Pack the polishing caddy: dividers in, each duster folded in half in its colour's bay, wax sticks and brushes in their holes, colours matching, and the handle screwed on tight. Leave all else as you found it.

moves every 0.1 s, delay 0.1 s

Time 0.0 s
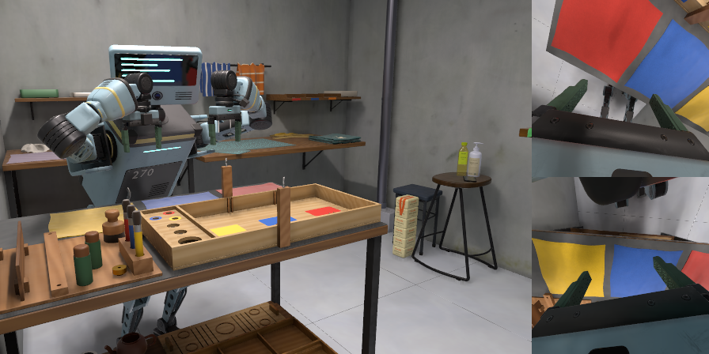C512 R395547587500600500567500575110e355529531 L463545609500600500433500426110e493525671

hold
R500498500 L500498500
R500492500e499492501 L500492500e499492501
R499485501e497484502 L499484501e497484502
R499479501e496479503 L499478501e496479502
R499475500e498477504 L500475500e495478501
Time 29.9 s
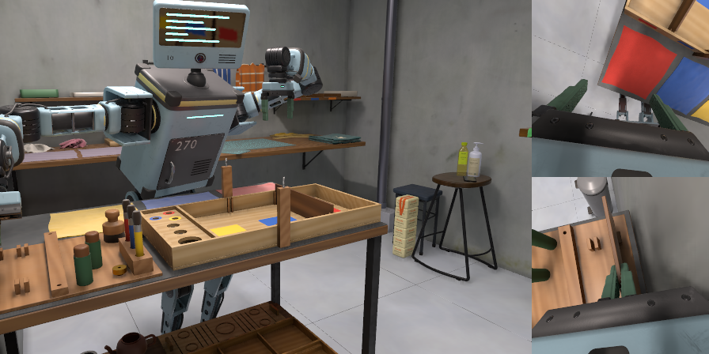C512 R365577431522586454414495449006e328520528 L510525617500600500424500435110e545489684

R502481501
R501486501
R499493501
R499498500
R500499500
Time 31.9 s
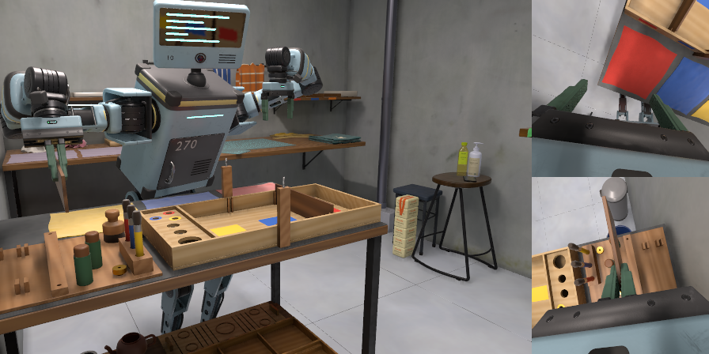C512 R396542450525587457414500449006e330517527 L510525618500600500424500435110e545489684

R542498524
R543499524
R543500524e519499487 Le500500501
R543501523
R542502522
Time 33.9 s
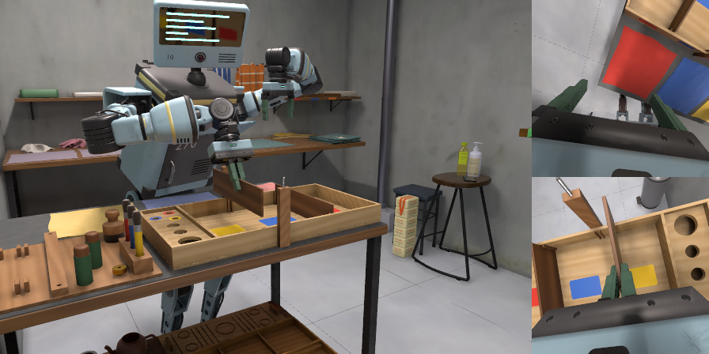C512 R484562501525587457414500449006e394525509 L510525618500600500424500435110e545489684

hold
hold
hold
R503501502
R506502504
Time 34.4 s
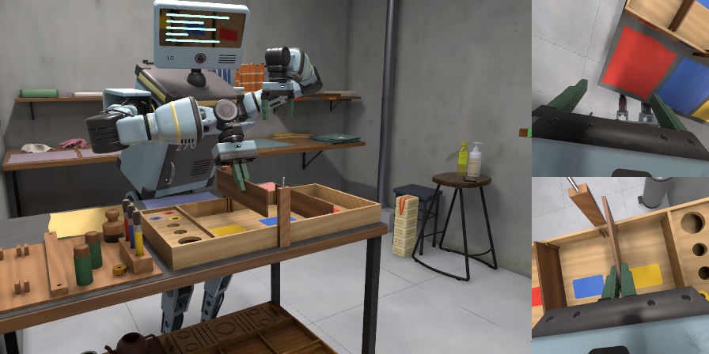C512 R485563502526587457414500449006e396525510 L510525618500600500424500435110e545489684

R509503505
R511503507
R512504508499500500500
R512505507
R509505505
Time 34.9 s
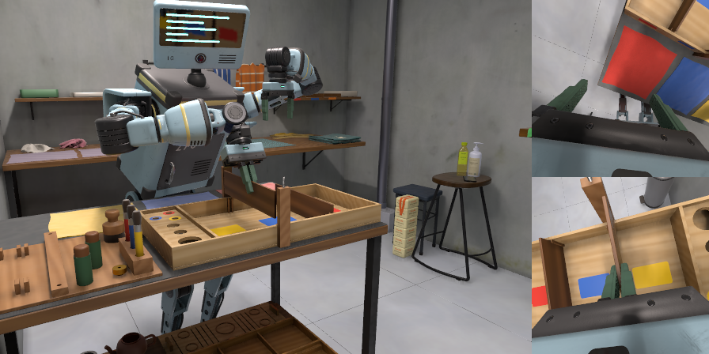C512 R491565506525586457414500449006e402526511 L510525618500600500424500435110e545489684

R505505503
hold
hold
hold
R501501500
R501503499500500499500
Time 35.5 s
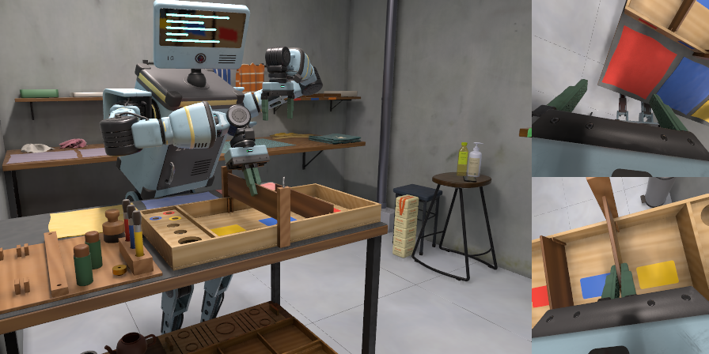C512 R493567507526586457414500449006e404527512 L510525618500600500424500435110e545489684

R500505499
R500505499
R500506500
R500507500
R500507500
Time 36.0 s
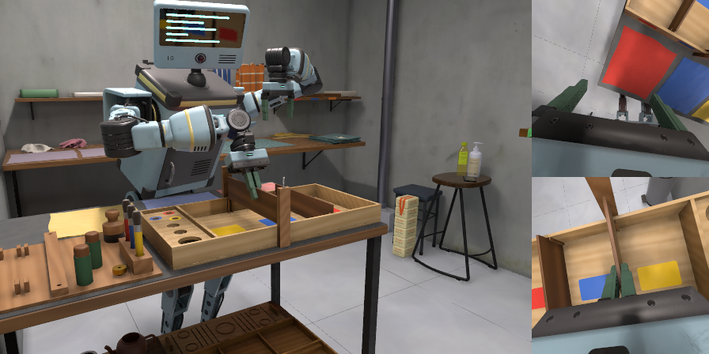C512 R493570507526586457414501449006e404528512 L510525618500600500424500435110e545489684

R500506500
R500505500
R500504500
hold
hold
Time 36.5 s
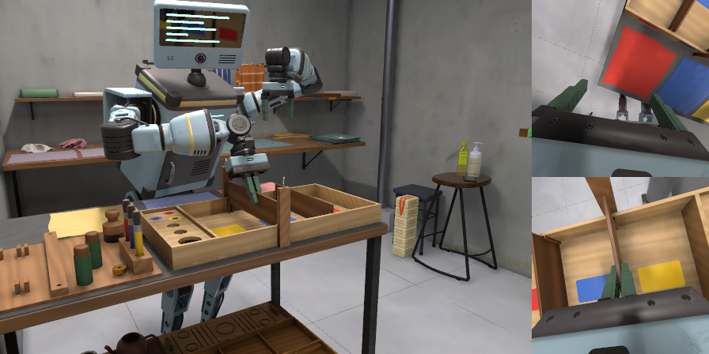C512 R493572507526586457414501449006e404530512 L510525618500600500424500435110e545489684

hold
R499502500
R500505500
R500508500
R500510500
R500511500
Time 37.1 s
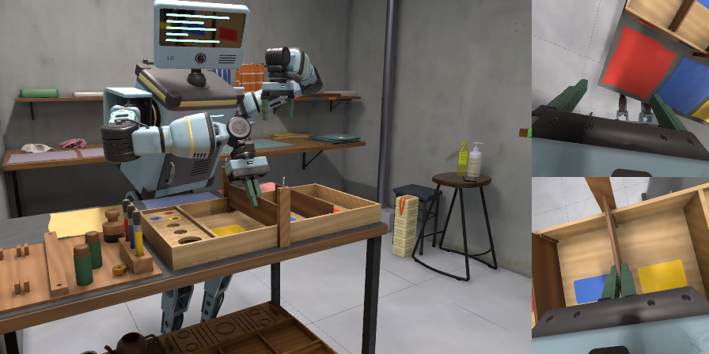C512 R493575507526586457414501449006e404531512 L510525618500600500424500435110e545489684

R499511500
R499509500
R500506500
R500503500
hold
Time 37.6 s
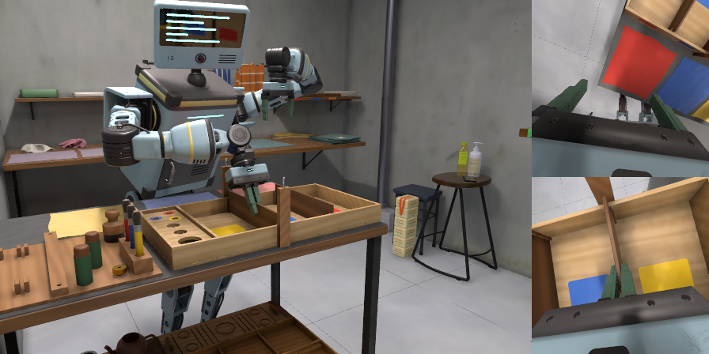C512 R493580507526586457414501449006e404533512 L510525618500600500424500435110e545489684

hold
R500500500500500500521
hold
hold
hold
R500500500
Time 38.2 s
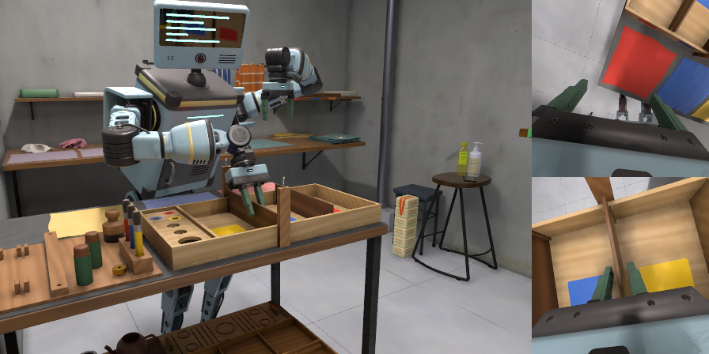C512 R493580507526586457414501449027e404533512 L510525618500600500424500435110e545489684

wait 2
R499490501501500500500 L492503494500501500495
R499479503502500501505 L484506487500502500486
R499467503502500502500e503481498 L475509479500503500500
R499460504503500502500e504477499 L469511474500504500490
R497457506504500502500 L466512473500504500500
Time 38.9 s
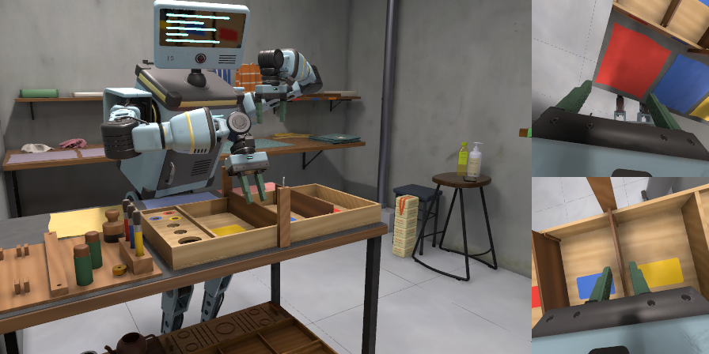C512 R493569508525588459414501449032e404529512 L502528611500600500422500438089e544489676

R495460509506500504505 L465512473500504500492
R491468517509500506500 L465513474500503500500e485497461
R488473524512499507504 L465512474499503501492e482496463
R487481526512500507500 L465511474499503501500e481498463
R489486524511500506504e503485501 L465510473500503500492e478499462
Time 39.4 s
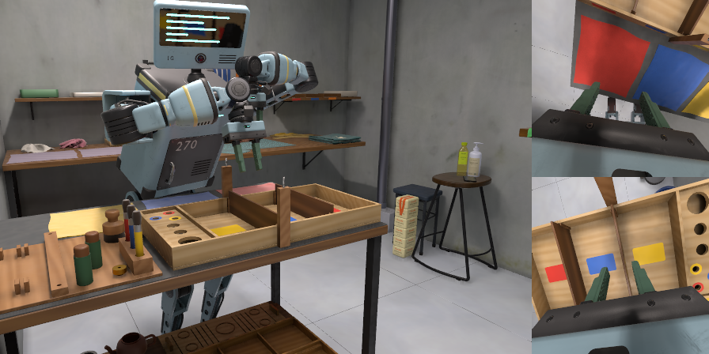C512 R488550517517595474414501448041e407520512 L483535596500600500418500443070e536486654

R490490523511500506500e502482501 L465511473500503500500e476500463
R490490522511500506504e503483502 L464510474499502500492
R491489523510500506500e501482502 L464510474499502500500
R491491523510500506500e501484502 L466511475500503500496
R492492519508500505500e501486502 L473509479
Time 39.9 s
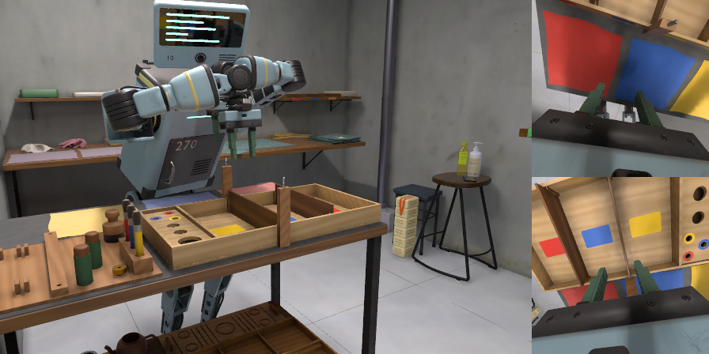C512 R482545529505600493414501449049e408511513 L463541581500600501415501447050e523486633

R495493514506500504500e501491501 L481506484499502501500
R498497508e501496501 L491503492
R499500502501500501505
R500499500 L500499500
hold
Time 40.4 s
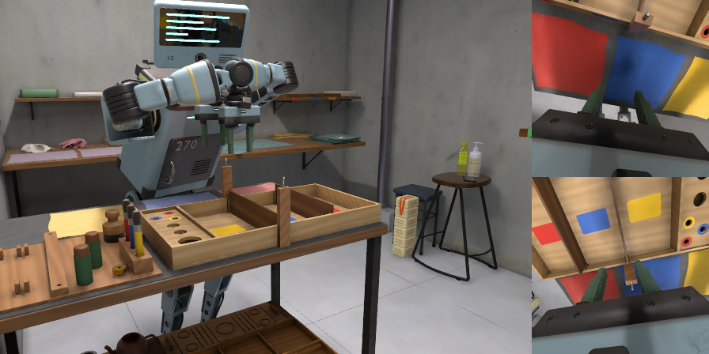C512 R480542534500600500414500449053e408506514 L457543575499600500414500449050e515488626

R500500500500500499497
hold
R500500500500500500500
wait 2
B499501500
B498505500
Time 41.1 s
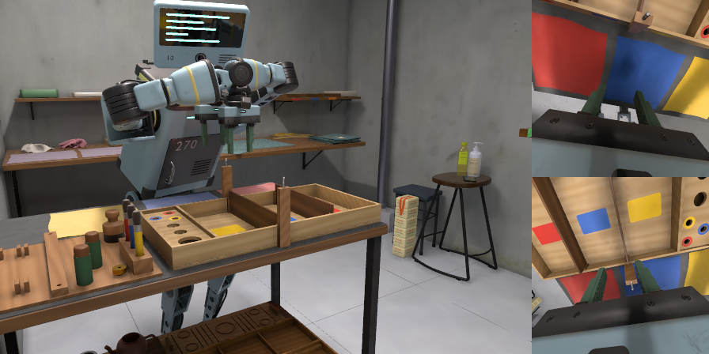C512 R480542535501600500414501449051e408506513 L457543575499600500414499449050e515488626

R500500500 B497510500
B496515500
L501500501 B494520500
B492524501
B491528501
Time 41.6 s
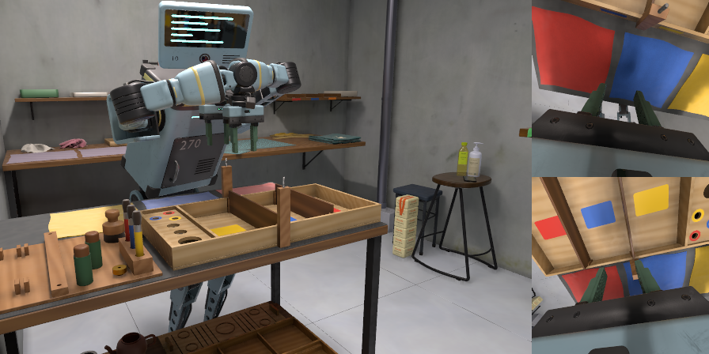C512 R484542541501600500414501449051e411506519 L460543582499600500414500449050e518488632

B490531500
B490534500
B489535500
B489536501
B489536501
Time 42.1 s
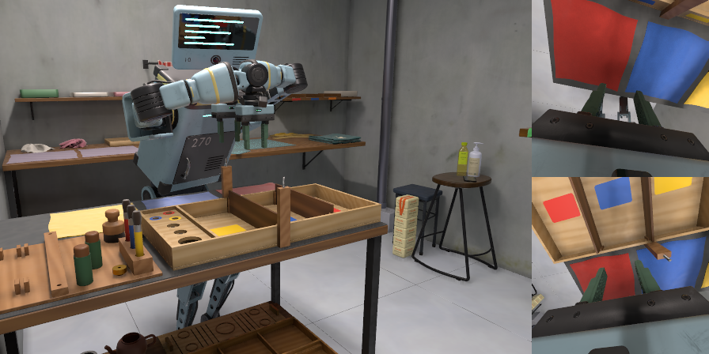C512 R492542559501600500414501448051e419506536 L468543600499600500414499449050e525488648

B489535500
B489534500
B490532500
B491529501
B492525501
